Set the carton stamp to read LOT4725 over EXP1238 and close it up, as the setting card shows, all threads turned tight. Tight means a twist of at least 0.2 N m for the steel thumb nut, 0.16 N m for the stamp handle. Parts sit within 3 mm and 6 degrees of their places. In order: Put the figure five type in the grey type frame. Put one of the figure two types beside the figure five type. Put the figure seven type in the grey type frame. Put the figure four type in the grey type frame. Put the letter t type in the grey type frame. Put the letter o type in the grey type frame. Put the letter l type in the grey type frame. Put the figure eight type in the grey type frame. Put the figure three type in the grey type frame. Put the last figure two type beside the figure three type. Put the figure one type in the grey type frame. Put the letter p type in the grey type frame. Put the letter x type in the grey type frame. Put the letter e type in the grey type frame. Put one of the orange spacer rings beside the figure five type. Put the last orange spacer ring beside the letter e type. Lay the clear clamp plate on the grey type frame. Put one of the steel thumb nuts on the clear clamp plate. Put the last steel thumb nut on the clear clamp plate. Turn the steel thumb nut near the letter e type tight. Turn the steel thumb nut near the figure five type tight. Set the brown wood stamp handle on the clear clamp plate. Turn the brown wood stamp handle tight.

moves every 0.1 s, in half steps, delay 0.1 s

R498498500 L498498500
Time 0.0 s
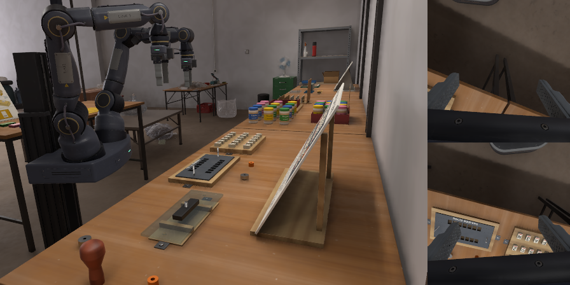C515 R453522538500600500504500600110e380470511 L468533641500600500504500600110e392471661

B502498498
B507491493
B514482486
B521473480
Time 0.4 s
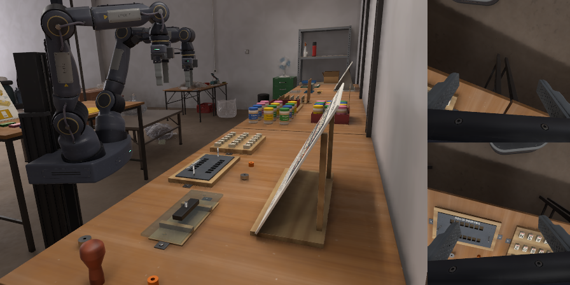C515 R454522535500600499505501600110e381470509 L470533638500600500506500600110e394471659

B527467475
R498500498 B532460469
B535454465
B538451462
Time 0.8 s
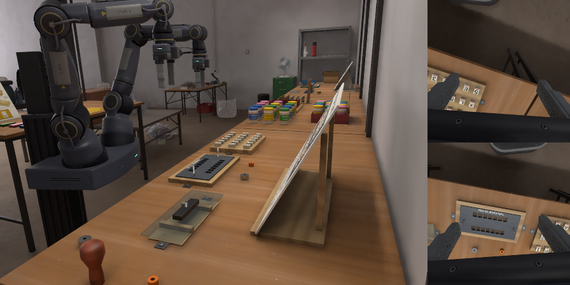C515 R461522510500600500514500599110e385470492 L486533611500600500514500599110e410471641

L496498498 B540448460
B540447459
B539449461
B537452463
